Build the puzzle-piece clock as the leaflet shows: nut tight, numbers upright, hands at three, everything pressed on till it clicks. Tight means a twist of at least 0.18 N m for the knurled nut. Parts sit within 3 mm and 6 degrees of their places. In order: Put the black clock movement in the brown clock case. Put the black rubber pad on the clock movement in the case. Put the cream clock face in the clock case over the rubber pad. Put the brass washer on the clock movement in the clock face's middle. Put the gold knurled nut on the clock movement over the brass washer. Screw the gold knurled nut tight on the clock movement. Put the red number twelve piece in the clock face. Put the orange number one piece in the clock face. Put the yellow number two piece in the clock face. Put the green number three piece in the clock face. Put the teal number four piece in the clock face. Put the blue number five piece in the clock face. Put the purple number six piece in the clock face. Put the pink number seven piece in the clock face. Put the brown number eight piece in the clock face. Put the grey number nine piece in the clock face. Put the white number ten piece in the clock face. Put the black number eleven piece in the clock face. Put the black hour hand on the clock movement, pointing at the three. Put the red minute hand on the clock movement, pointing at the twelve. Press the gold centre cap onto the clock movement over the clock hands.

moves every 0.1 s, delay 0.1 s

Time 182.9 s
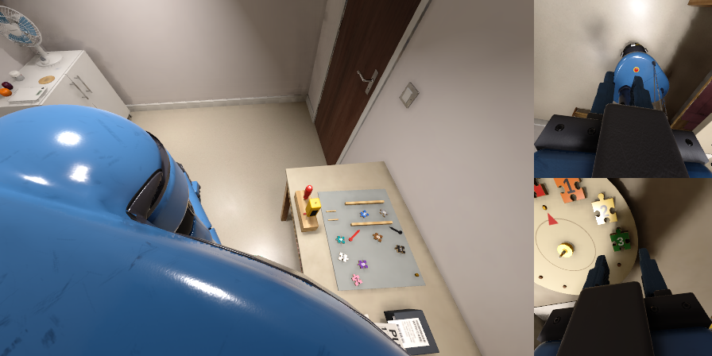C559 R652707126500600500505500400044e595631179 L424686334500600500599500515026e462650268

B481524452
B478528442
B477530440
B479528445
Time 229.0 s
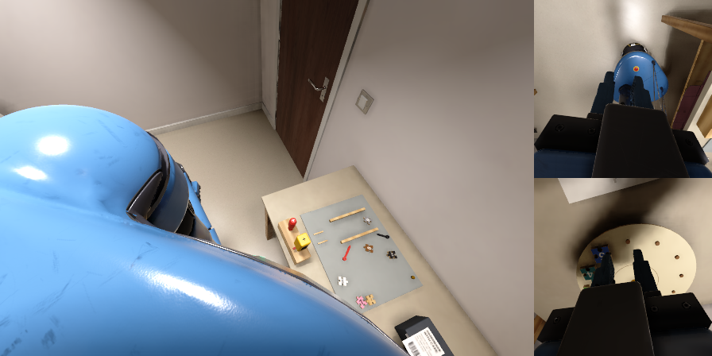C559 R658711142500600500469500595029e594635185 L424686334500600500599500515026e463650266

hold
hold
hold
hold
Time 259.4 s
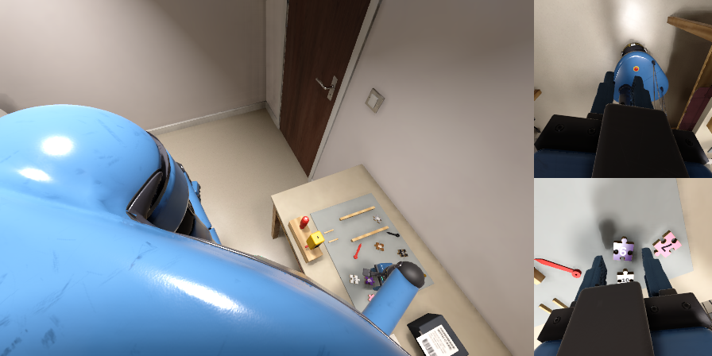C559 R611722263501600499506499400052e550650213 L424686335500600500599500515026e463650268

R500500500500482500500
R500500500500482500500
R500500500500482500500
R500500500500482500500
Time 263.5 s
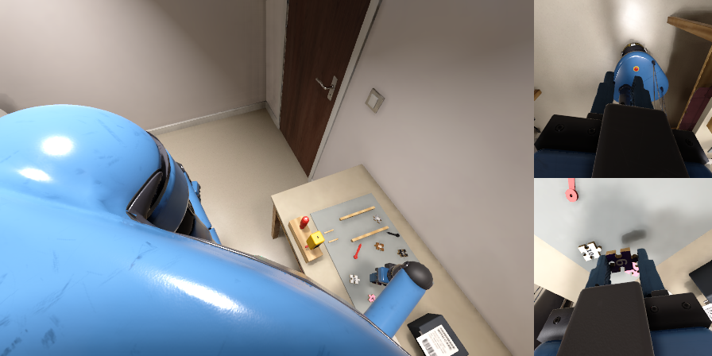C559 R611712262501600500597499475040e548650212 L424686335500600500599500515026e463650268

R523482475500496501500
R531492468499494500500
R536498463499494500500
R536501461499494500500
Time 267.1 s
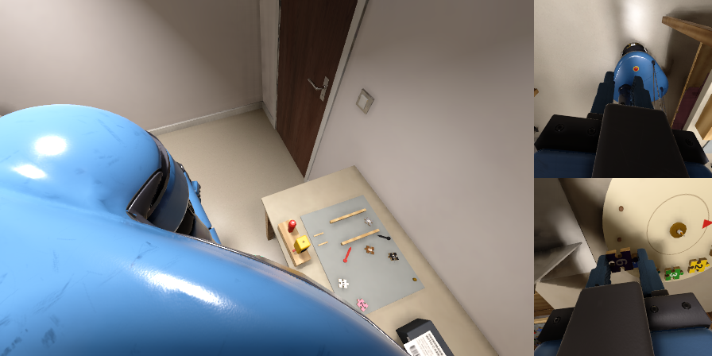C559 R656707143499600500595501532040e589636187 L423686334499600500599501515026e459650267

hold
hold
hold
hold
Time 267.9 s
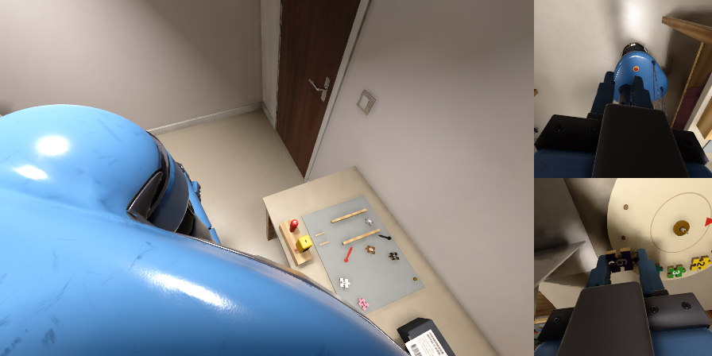C559 R658706143500600500595500532040e593636188 L424686335500600500599500515026e462650268

R503514501
R505525502
R505531501
R503525500
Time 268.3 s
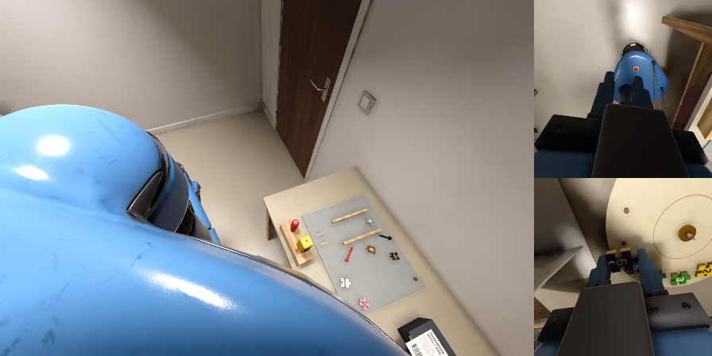C559 R659714143499600500595500532040e595634187 L424686335500600500599500515026e462650268

R501516500
R500507500
hold
hold
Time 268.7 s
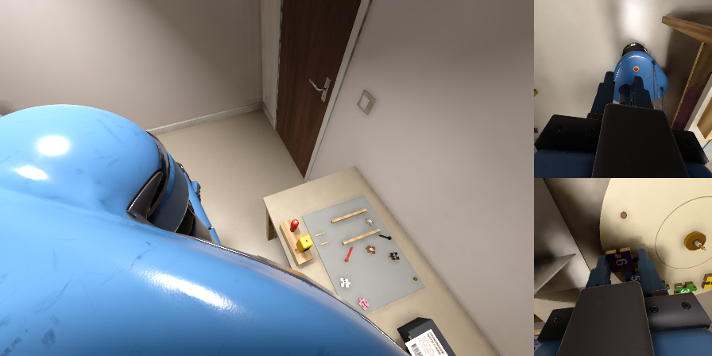C559 R660720144500600500595500532040e599632185 L424686335500600500599500515026e463650269

hold
R500500500
hold
R500503500500500500490
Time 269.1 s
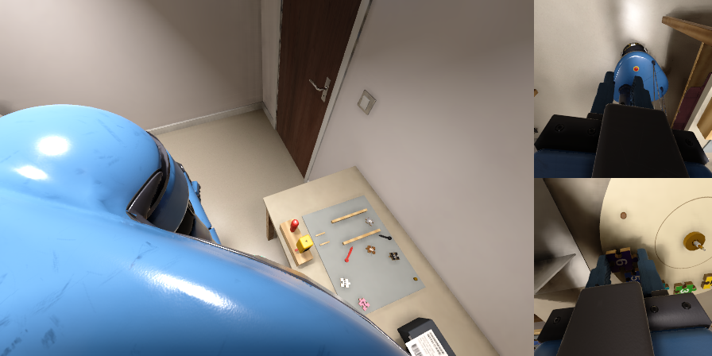C559 R660720144500600500595500532040e598632185 L424686335500600500599500515026e462650268

R500510500
R501513500
R501513500
R501510500
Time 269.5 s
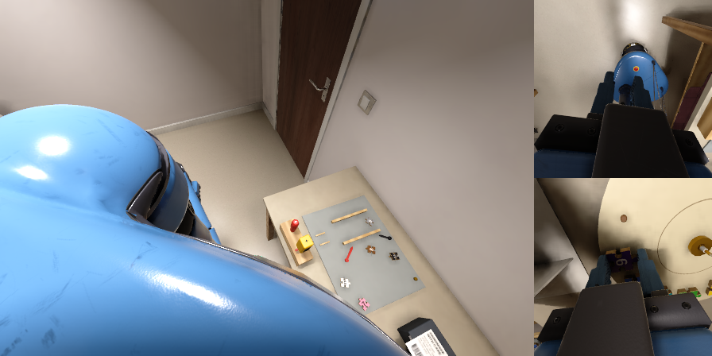C559 R660725144500600500595500532040e601629183 L424686335500600500599500515026e463650268

R500507501
R500506501
hold
hold
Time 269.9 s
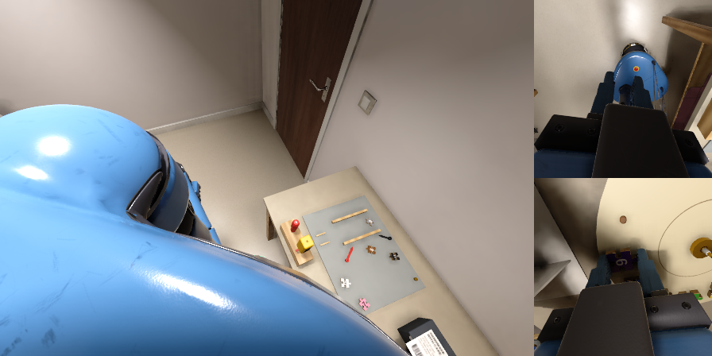C559 R661726143500600500595500532039e605626181 L425686334500600500599500515026e464650268

R500504501
R500502501500500500514
R500501501500500500509
hold
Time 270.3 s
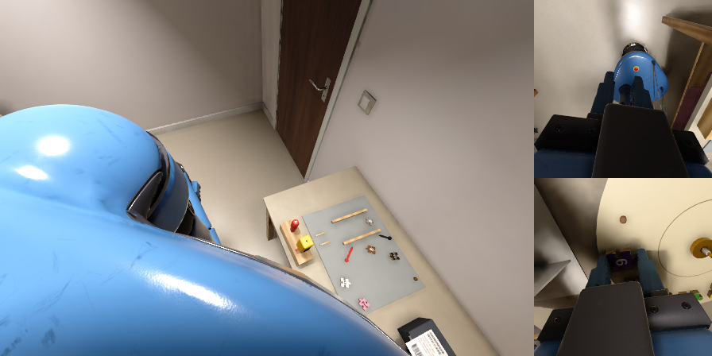C559 R661726144500600500595500532039e603627182 L424686335500600500599500515026e463650268

hold
hold
R500500500
R500499500
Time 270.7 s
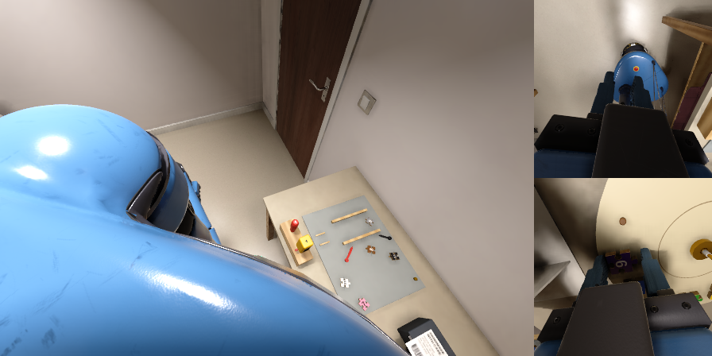C559 R660726144500600500595500532048e602628182 L424686335500600500599500515026e463650268

R499493500
R499484500
R499471500
R500459501
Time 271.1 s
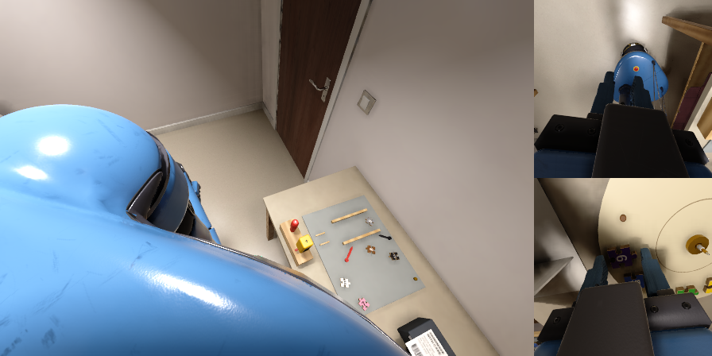C559 R660721144500600500595500532048e599631184 L424686335500600500599500515026e463650268

R500455503500501500500
R499457507500504500500
R495469519500512501500
R489483533501520501500
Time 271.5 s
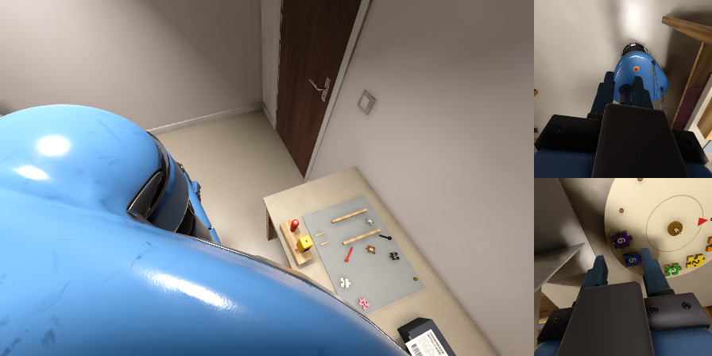C559 R660702146501600499596499527048e593636189 L424686335500600500599500515026e463650268

R485493544501526500500
R483498551500529500500
R483500553500531501500
R484500553501532501495
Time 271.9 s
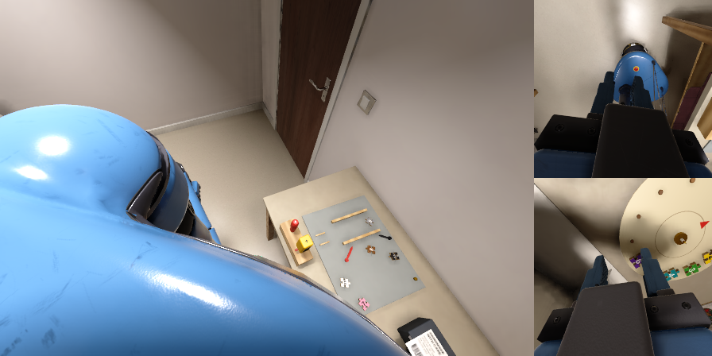C559 R653699166501600499599499487048e583644200 L424686335500600500599500515026e463650268

R484500553501532500500
R484500554501532500500
R483501554501532500505
R482502553501532500500
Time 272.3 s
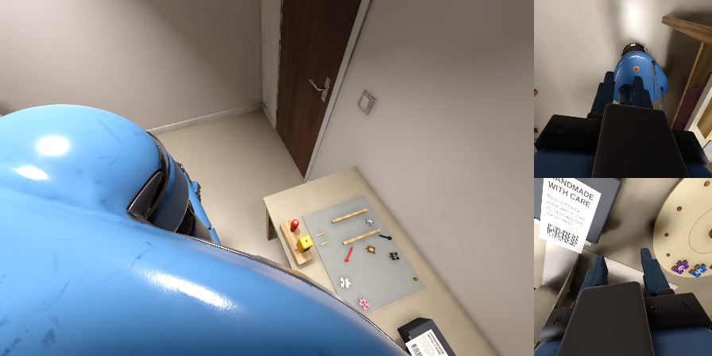C559 R646699190500600499581499442043e571648210 L424686335500600500599500515026e463650268

R482502553501532500500
R480502552501532500500
R476501549501532500500
R472501547501532501500
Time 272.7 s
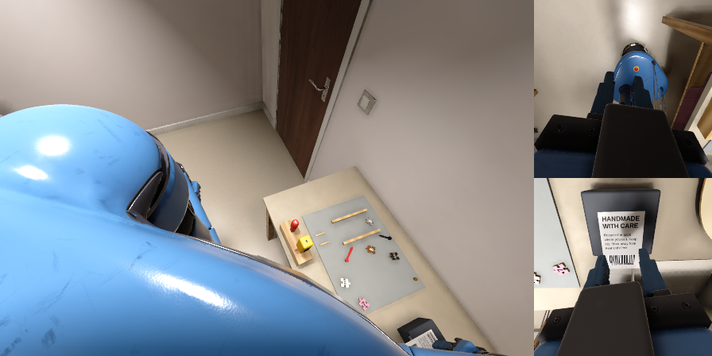C559 R638699212501600499544499410043e560650215 L424686335500600500599500515026e463650268

R468500545501532501500
R466500543501531500500
R465500543501531500500
R465500544501532500500
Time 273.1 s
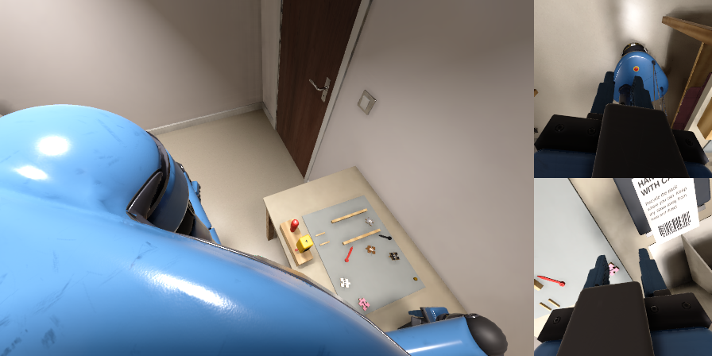C559 R624699232500600499498499400043e548650215 L424686335500600500599500515026e463650268

R466500544501532500500
R466500545501532500500
R466501545501532501500
R467501543501531501500
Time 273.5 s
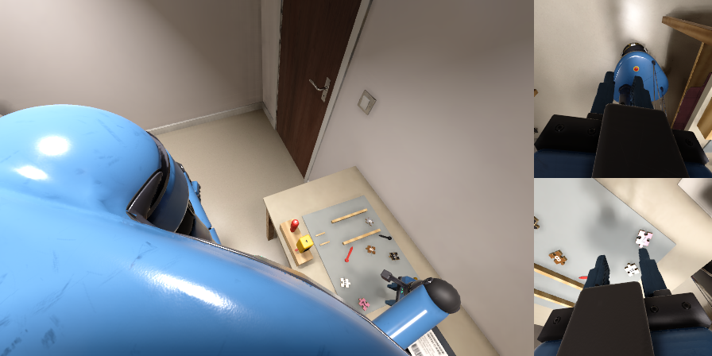C559 R609699252501600499451500413043e542649209 L424686335500600500599500515026e463650268

R472503537501526501500
R479506529501520500500
R489514518501512500500
R496523508501505501500
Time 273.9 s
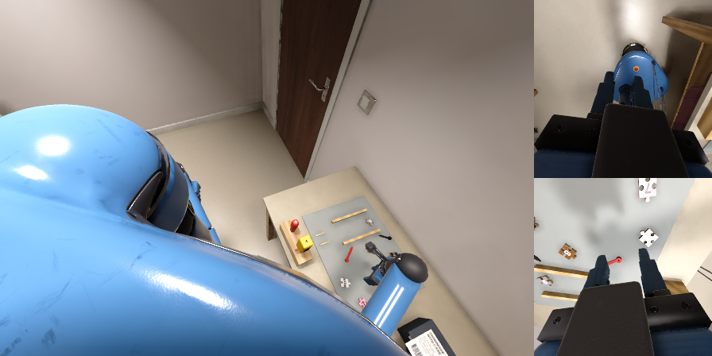C559 R598701266501600499424500435043e545649207 L424686335500600500599500515026e463650268

R499528503
R500529501
R500523500
R499514499
